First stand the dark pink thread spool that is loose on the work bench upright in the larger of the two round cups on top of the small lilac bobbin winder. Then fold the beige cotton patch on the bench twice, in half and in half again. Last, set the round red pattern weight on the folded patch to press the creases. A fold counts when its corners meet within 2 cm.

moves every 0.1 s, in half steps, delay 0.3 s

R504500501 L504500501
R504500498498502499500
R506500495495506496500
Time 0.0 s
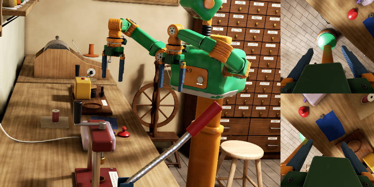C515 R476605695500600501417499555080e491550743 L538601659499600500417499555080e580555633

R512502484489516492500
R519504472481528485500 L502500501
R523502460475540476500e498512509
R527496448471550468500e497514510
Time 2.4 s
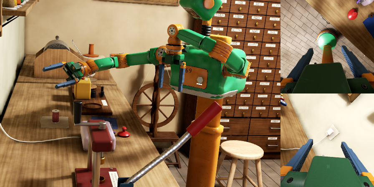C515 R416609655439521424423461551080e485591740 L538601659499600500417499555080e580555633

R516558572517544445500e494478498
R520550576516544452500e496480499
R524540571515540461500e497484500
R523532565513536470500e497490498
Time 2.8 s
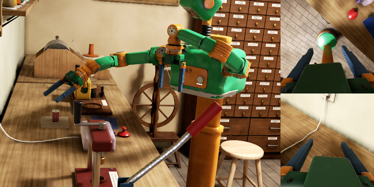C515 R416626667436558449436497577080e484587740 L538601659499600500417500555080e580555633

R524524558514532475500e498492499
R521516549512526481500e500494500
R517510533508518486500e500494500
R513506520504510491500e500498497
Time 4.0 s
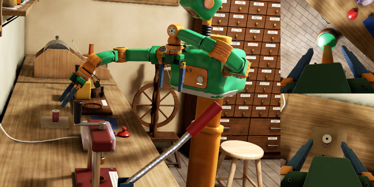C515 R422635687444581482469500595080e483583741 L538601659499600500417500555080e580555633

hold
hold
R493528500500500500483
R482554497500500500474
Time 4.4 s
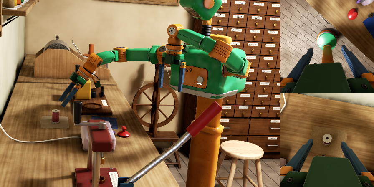C515 R423634687444581482469500595080e484582741 L538601659499600500417500555080e580555633

R479560494
R479552494
R479542494499502502500
R484530495
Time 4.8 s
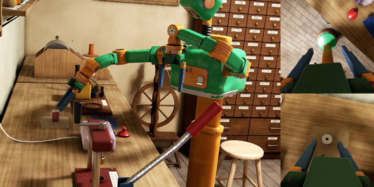C515 R419643686445581482469500595054e483586738 L538601659499600500417499555080e580555633

R492516497
R500504500
hold
hold
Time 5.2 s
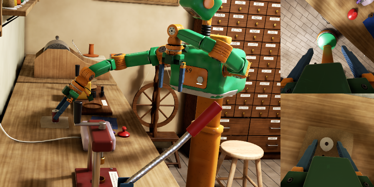C515 R415651685445581482469500595054e483590733 L538601659499600500417499555080e580555633

R503498500500500500460
R503498500500500500460
R503498500500500500460
R503500502500500500469
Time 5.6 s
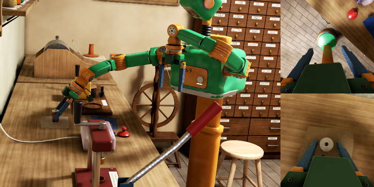C515 R415651685444581482469500595050e483590733 L538601659499600500417500555080e580555633

R503494502
R503464502
R506432499
R514414488
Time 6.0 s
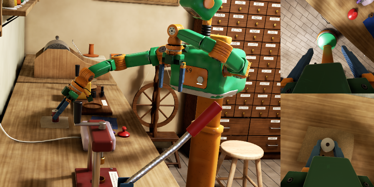C515 R415650685445581482469500595030e483590733 L538601659499600500417500555080e580555633

R521408476499496502500
R537422455502486501500
R552444434502476501500
R561470420500474500500
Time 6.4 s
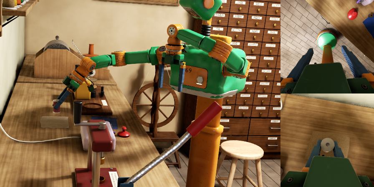C515 R417634682444581481469500595030e482585734 L538601659499600500417500555080e580555633

R565488414498474499500
R568496411498472499500e496504462
R569498412498472499500
R570498415498474499500
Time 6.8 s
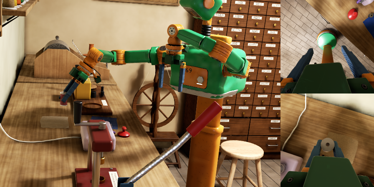C515 R429626666448581473453499588030e481585729 L538601659499600500417500555080e580555633

R571500413500474500500
R570500415499472502500
R569498412497472500500
R569498412498474499500
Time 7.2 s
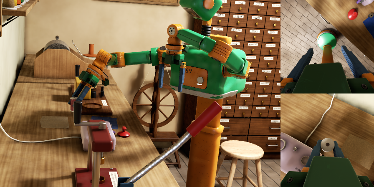C515 R443626648454581464437499578030e481586719 L538601659499600500417500555080e580555633

R568500414498474499500
R567500418497474500500
R562504424497476500500
R543516450497484500500
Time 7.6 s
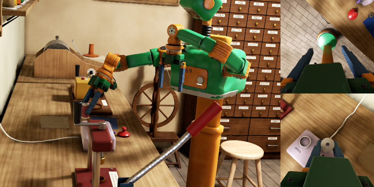C515 R457626629462581456423500564030e484588706 L538601659499600500417500555080e580555633

R525528474497492500500
R512522491500496500500
hold
hold
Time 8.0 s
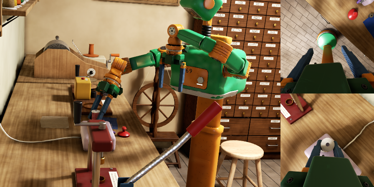C515 R466630617468581451416500555030e488590698 L538601659499600500417500555080e580555633

hold
R503500500
R501504498
R501506496
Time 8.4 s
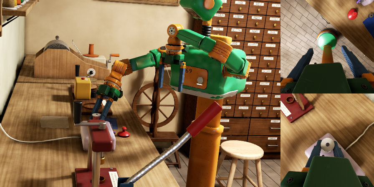C515 R467631617469581451416500554030e488590698 L538601659499600500417500555080e580555633

R501506496
R501508498
R504508501
R504508501
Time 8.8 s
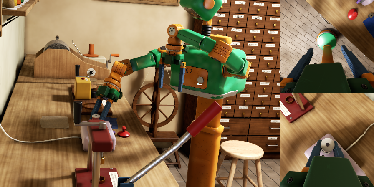C515 R466632616468581451416500554030e489590697 L538601659499600500417500555080e580555633

R503510502
R503510502
R503508502
R503508500
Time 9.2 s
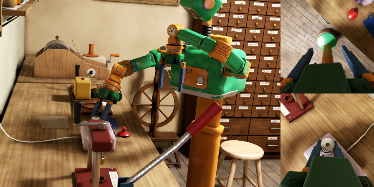C515 R466634616468581451416500554030e489591697 L538601659499600500417500555080e580555633

R503508500
R503500500
hold
R502500501
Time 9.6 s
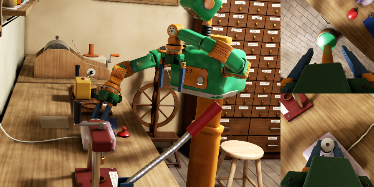C515 R466636616468581450416500554030e490592697 L538601659499600500417500555080e580555633

hold
hold
hold
R503500502500500500520
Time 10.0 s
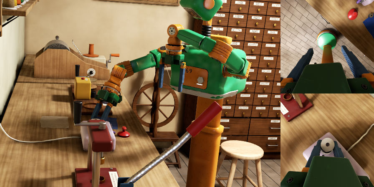C515 R466636616469581451416500554030e489592697 L538601659499600500417500555080e580555633

hold
R503498500
hold
hold
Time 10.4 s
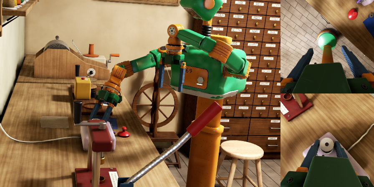C515 R466636616469581451416500554050e489592697 L538601659499600500417500555080e580555633

R509478512
R518450526
R518436539500502500500
R511440546500506500493
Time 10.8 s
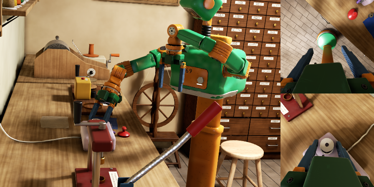C515 R467634617469581451416500554050e489591698 L538601659499600500417500555080e580555633

R482464554503516500500
R448498561504528498495
R426520567505536496500
R420526569504538498495
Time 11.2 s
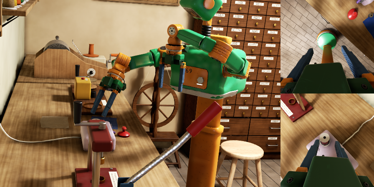C515 R467622626465581452419500559043e485588704 L538601659499600500417499555080e580555633

R421526571504538498500
R422524573504538498495
R424524573504536498500
R424524573503538500495
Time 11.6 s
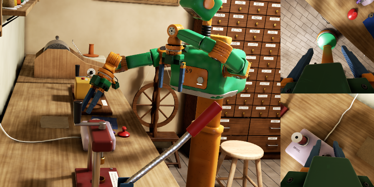C515 R450627641456583465438500578034e483589711 L538601659499600500417499555080e580555633

R423526572503538500500e498498506
R424526570503538500496e498494496
R434532563504536501500
R451540551504530501500
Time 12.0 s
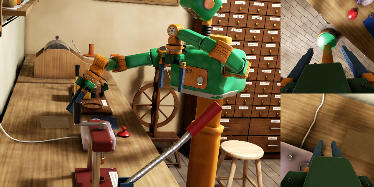C515 R433633656450584479460499592024e482589715 L538601659499600500417499555080e580555633

R467548533502520501500
R481552521
R493552512
R501550506
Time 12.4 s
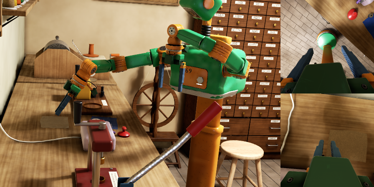C515 R421642666448585492481498598020e483590712 L538601659499600500417499555080e580555633

R503536502
hold
R504500501
R504498501
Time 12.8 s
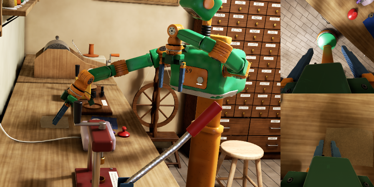C515 R419652668447585492481497598020e485594711 L538601659499600500417500555080e580555633

hold
hold
R507500500500498503500
R513504500501492506500
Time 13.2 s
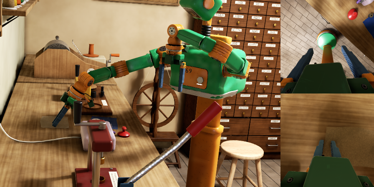C515 R419653668447585492481497598020e485594711 L538601659499600500417500555080e580555633

R513508500499492504500
R509510502499496502500
R504508501
R504508501
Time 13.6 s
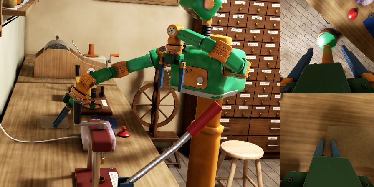C515 R420654667445583490477497597020e484596714 L538601659499600500417500555080e580555633

R503508502500500500500
R503506502
hold
hold
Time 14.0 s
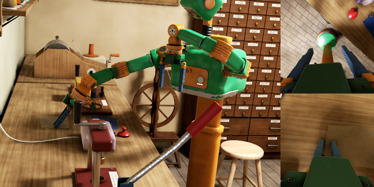C515 R421654667445583489477497597020e485596714 L538601659499600500417499555080e580555633

hold
R503506502501500498500
R503504502503500500494
hold
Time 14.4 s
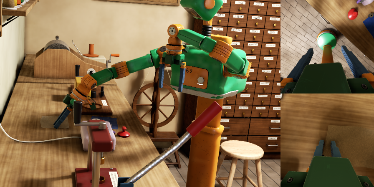C515 R421654667445583489477497597020e485596714 L538601659499600500417499555080e580555633

R503504500501500498493
R503504500501500496493
R504506498501500496495
hold
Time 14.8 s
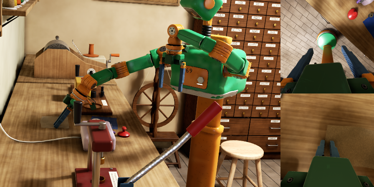C515 R421654668444583490477496597004e485596713 L538601659499600500417500555080e580555633

R503504500
hold
hold
hold
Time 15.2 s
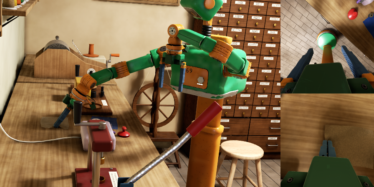C515 R421654668446583491477495597002e485596712 L538601659499600500417499555080e580555633

R500478510497500500500
R500454520494500501500
R496446532487500498500
R495450544480502497500
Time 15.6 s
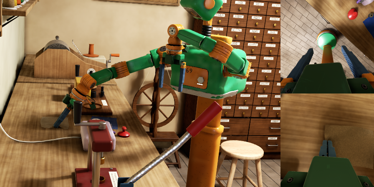C515 R420653668446583490477496597002e484595714 L538601659499600500417500555080e580555633

R494456551474502495500
R493466552472502494500
R490480553469502494500
R490490553465502493500
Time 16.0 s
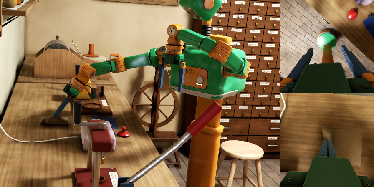C515 R418642678448582477478513597002e482591729 L538601659499600500417499555080e580555633

R490504553466502492500
R492516550469502494500
R493522545474502495500
R493522540478504496500
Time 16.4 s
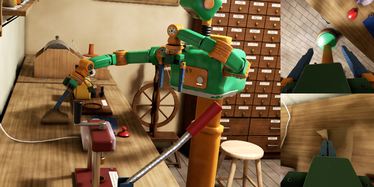C515 R416642688452578460480535591002e485585743 L538601659499600500417499555080e580555633

R495512524487504498500
R501502508
hold
hold
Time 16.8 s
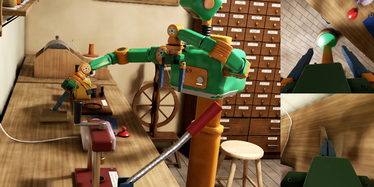C515 R414646696454572448483550585002e486585747 L538601659499600500417500555080e580555633

hold
hold
hold
hold
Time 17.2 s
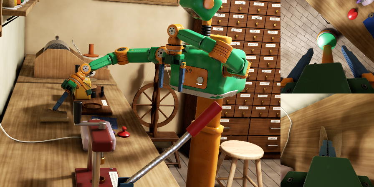C515 R414646696454572449483550585002e486585747 L538601659499600500417500555080e580555633

R504512511493502500500
R503522522487506500500
R499524527487508500500
R500518523491506498514
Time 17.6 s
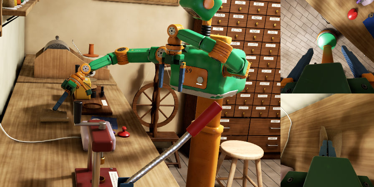C515 R414647697454571447484552584002e486585747 L538601659499600500417500555080e580555633

R504510515496504499500
hold
hold
hold
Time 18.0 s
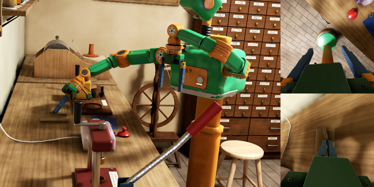C515 R414652701452568444488558581016e487588747 L538601659499600500417500555080e580555633

R504498501
Re504514501
R506498499
Re506522502
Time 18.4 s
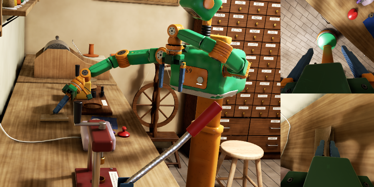C515 R414652701452568445488558581016e487588748 L538601659499600500417500555080e580555633

hold
Re508528499
R505494504
R515478514e511498521
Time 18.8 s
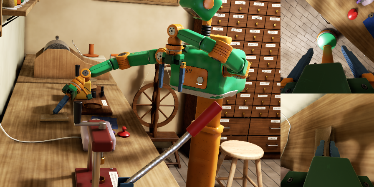C515 R414652701452568445488558581016e488592748 L538601659499600500417500555080e580555633

R522460514502498501503e516478535
R520464507508490506500e506474522
R512478494516484509505e492478501
R505490484522480511500
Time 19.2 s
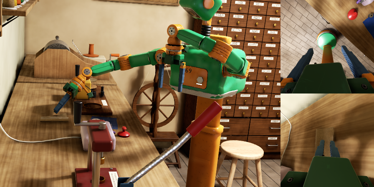C515 R415647703452568445488557581016e491591753 L538601659499600500417500555080e580555633

R500496480523480513507
R499498482523480513500
R499498484523478513500
R501496483523478513500
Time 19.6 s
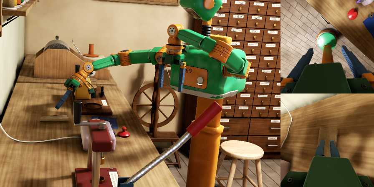C515 R416645701453572449472543586023e489587751 L538601659499600500417500555080e580555633

R502498481523480513505
R499498482524480515500
R499498482522478514500
R499500484523478513500
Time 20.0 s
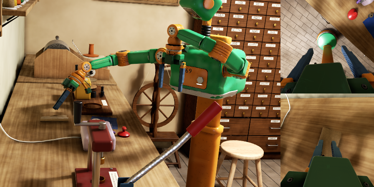C515 R415645697454576454455525586028e487588747 L538601659499600500417500555080e580555633

R498504486523480513500
R500514487516486509500
R500522490508492506503
R502516494
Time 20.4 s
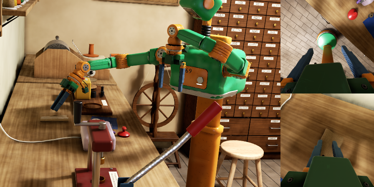C515 R413645693454579461440505580028e486591742 L538601659499600500417500555080e580555633

hold
hold
hold
hold
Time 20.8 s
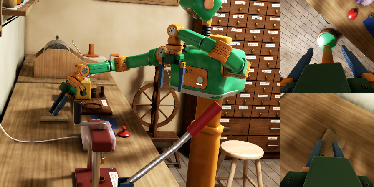C515 R413649691453580462437500578031e485594739 L538601659499600500417500555080e580555633

hold
R510500513502514497496
R516500522503526492492
R521500526504530491500
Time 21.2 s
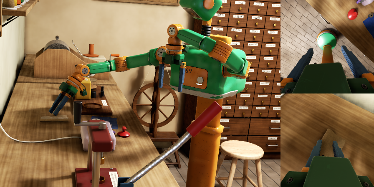C515 R413649691453580462437500578031e485594739 L538601659499600500417500555080e580555633

R521500526504532491497
R519502525504532491500
R519504522503530490500
R517512518503522492500
